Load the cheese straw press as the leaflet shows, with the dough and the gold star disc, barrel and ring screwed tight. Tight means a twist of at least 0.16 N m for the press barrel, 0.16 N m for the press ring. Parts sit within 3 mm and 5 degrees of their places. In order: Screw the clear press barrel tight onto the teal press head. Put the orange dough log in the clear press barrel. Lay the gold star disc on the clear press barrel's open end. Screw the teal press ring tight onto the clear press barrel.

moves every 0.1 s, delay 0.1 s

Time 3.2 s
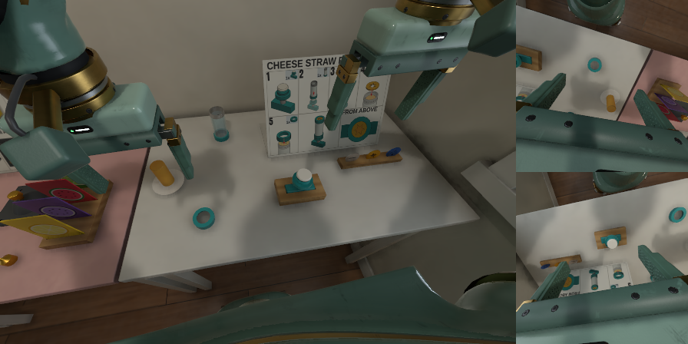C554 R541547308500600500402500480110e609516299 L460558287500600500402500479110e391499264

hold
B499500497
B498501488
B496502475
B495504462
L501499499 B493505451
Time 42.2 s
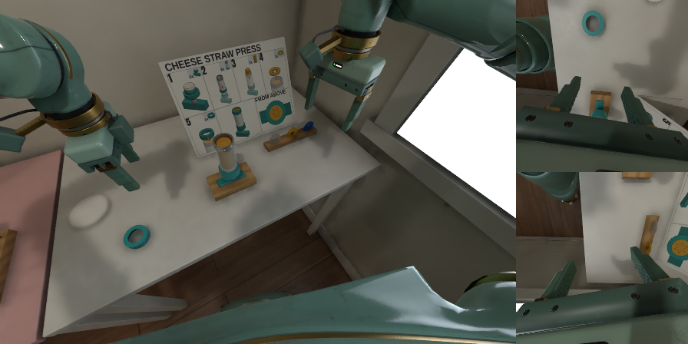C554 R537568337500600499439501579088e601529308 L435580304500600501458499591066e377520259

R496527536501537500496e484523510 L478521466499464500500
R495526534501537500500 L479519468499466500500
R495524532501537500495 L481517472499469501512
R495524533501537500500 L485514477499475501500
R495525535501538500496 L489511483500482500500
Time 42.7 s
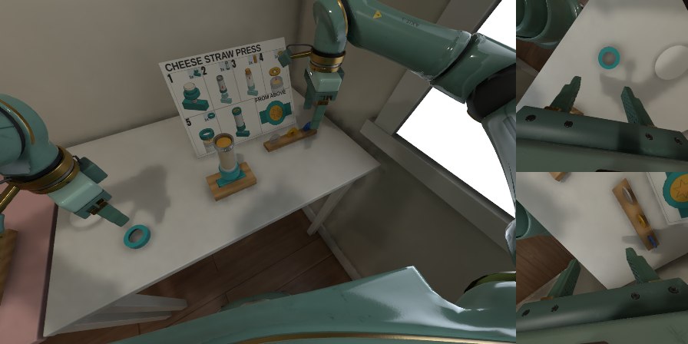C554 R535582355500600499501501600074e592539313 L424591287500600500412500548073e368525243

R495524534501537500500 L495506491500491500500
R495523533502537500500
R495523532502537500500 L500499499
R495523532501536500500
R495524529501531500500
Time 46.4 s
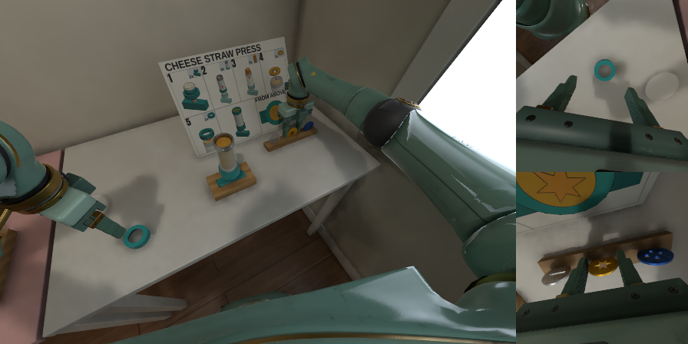C554 R531621383500600500589500546045e562557318 L421594282500600500405500533078e366527237

R493454497504497502500
R479449497508494505500
R464448497512490508500
R451449497516486512500e509496499
R445448497520483516500
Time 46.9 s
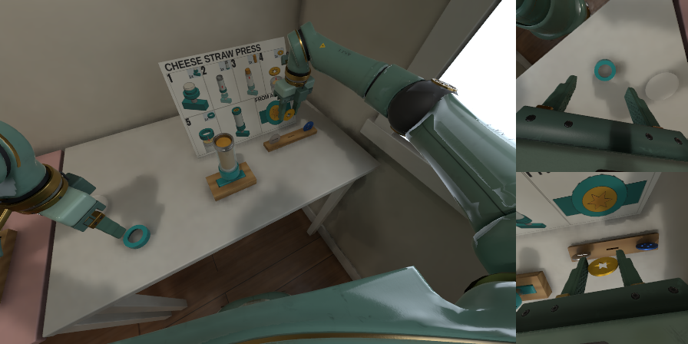C554 R522599382493599511584500554045e570549319 L421594283500600500405500533078e366527237

R443448494521482519500
R445450489521481521500
R449457482520481523500
R453464474519480525500
R461477465517479527500
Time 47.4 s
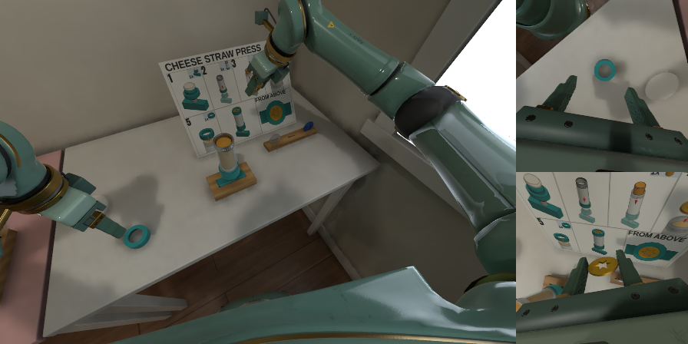C554 R494573377455582536563500578045e574553317 L421594283500600500405500533078e366527237

R468488458515479528500e514555477
R475492451513480530500
R481492447511480530500
R488494444509481529500
R494500444507482528500
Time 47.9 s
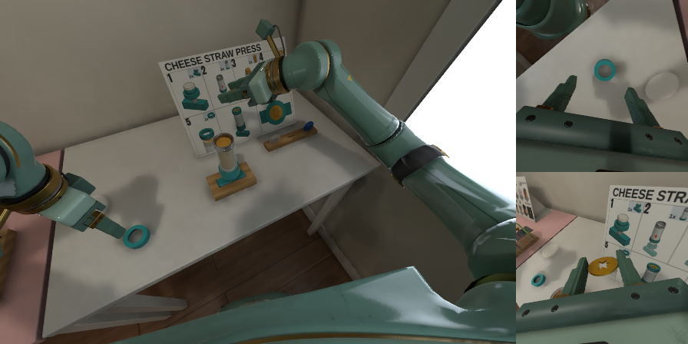C554 R479565357415543531534501594045e581578305 L421594282500600500405500533078e366527237

R497514451504485524500
R497526461502489518500
R498527475501493512500 L500500500
R500520488
R501513496500498502500
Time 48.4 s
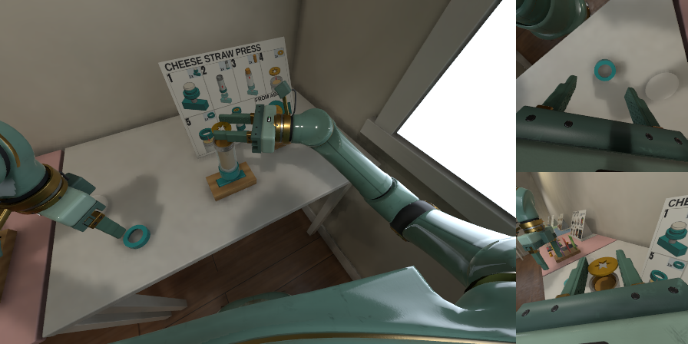C554 R476572332400502508508500600045e584597286 L421594283500600500405500533078e366527237

R501509499
R501505500500500500500
hold
hold
hold
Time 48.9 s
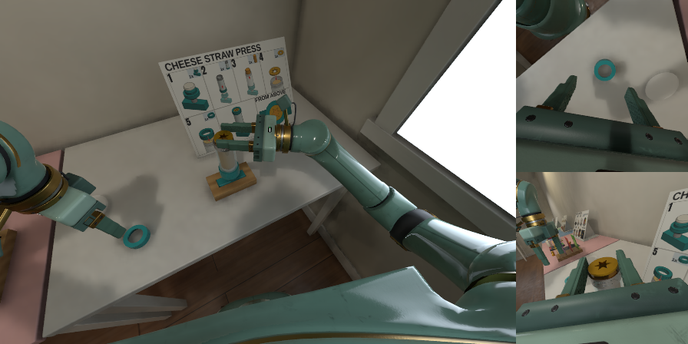C554 R477576331400500507507500600045e584599283 L421594283500600500405500533078e366527237

R500500500
R499501500
R499502500
R499502499
R500502499
hold
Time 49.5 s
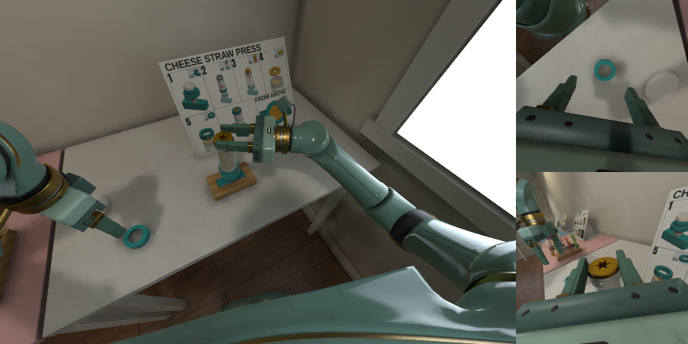C554 R476577331400500507507500600045e584599283 L421594283500600500405500533078e366527237

hold
R500500500500500500515
R500500500500500500511
hold
hold
hold
